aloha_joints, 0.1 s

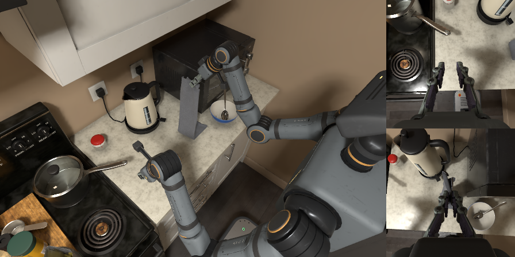R joints 50 -13 95 -10 -112 2, 646 -133 1198, 54 6 -84, 1 -100 -6, 7. L joints 21 21 124 23 -110 14, 534 261 1101, 53 -3 -84, 0 -100 3, 28. Torso joints 785. Camera 181 463 1816, 38 -50 -78, -76 -65 4
[0.360, 0.363, 2.172, 0.408, -1.920, 0.241, 0.27, 0.872, -0.233, 1.660, -0.175, -1.959, 0.029, 0.07, 0.785]

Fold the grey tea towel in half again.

[0.360, 0.361, 2.172, 0.407, -1.921, 0.240, 0.27, 0.945, -0.239, 1.650, -0.235, -1.850, -0.008, 0.05, 0.785]
